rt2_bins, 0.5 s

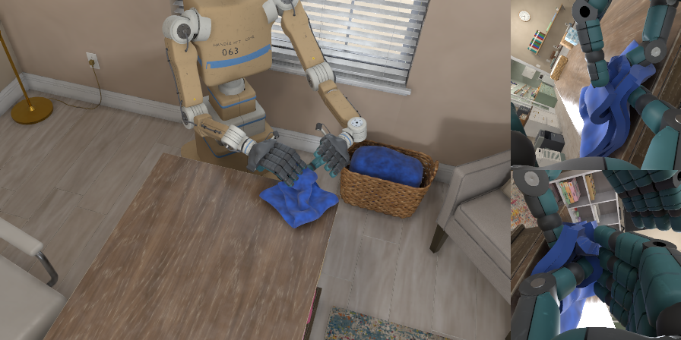R 746 -96 859, 87 48 -15, 22 -11 97, 0, tips 0 -14 180, 43 8 184, 14 8 184, -14 8 184, -43 8 184. L 765 -40 862, 29 -95 -14, -57 -5 -82, 150, tips 0 55 180, 43 -121 168, 14 -121 168, -14 -121 168, -43 -121 168. Camera 1728 -751 2145, -61 31 -73, 45 89 0

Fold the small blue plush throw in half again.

0 128 126 127 124 125 129 255 128 128 128 128 128 128 128 128 128 128 128 128 128 128 128 128 128 129 128 128 128 10 128 128 128 128 128 128 128 128 128 128 128 128 128 128 128
